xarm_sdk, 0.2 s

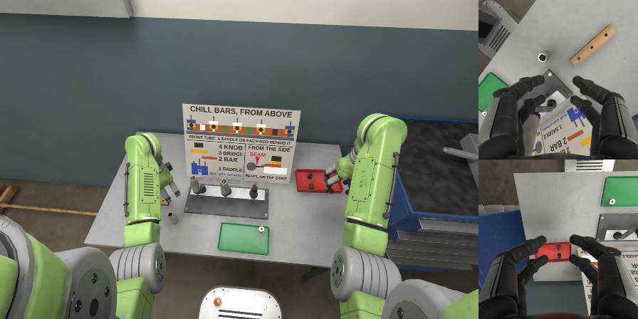R 464 -283 1042, 0 0 -100, -1 100 0, 35, tips 18 -26 146, 18 26 146, -18 26 146, -18 -25 146. L 453 302 934, 0 0 -100, 70 72 0, 43, tips 18 30 147, 18 -29 146, -18 -29 147, -18 29 147. Base. Head 5 55. Camera 105 6 1666, 57 5 -82, 9 -100 0
right.set_servo_cartesian([463.6, -282.9, 1041.8, 179.9, 0.0, -179.6])
right.set_gripper_position(239)
right.move_thumb(18.3, -25.5, 146.0)
right.move_index(18.4, 26.0, 146.2)
right.move_middle(-18.4, 25.8, 146.5)
right.move_ring(-18.4, -25.1, 146.2)
left.set_servo_cartesian([453.2, 302.1, 934.5, 180.0, -0.1, 135.8])
left.set_gripper_position(290)
left.move_thumb(18.5, 29.6, 146.5)
left.move_index(18.4, -29.4, 146.4)
left.move_middle(-18.4, -29.3, 146.7)
left.move_ring(-18.4, 29.1, 146.6)
base.move(0.0, 0.0, 0.0)
head.move(4.9, 54.9)

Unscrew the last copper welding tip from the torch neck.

right.set_servo_cartesian([463.5, -282.9, 1041.9, 179.8, 0.1, -179.6])
right.set_gripper_position(240)
right.move_thumb(18.3, -25.6, 146.0)
right.move_index(18.4, 25.8, 145.9)
right.move_middle(-18.4, 25.9, 146.4)
right.move_ring(-18.4, -25.3, 146.2)
left.set_servo_cartesian([460.2, 296.6, 955.3, 180.0, -0.1, 127.5])
left.set_gripper_position(292)
left.move_thumb(18.5, 29.7, 146.5)
left.move_index(18.4, -29.1, 146.4)
left.move_middle(-18.4, -29.1, 146.7)
left.move_ring(-18.4, 28.9, 146.6)
base.move(0.1, 0.0, 0.0)
head.move(5.0, 54.9)
